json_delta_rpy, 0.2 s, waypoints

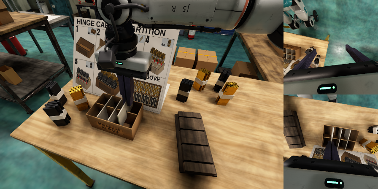R 433 24 105, 0 0 -100, 38 93 0, 2. L 376 461 256, 0 0 -100, 0 100 0, 128. Base. Head -3 45. Camera 151 -4 414, 71 -4 -71, -5 -100 0

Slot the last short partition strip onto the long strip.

{"right": {"position": {"x": 1.0, "y": 0.0, "z": -2.0}, "grip": 0.00}, "head": {"pan": 0.2, "tilt": 0.0}}
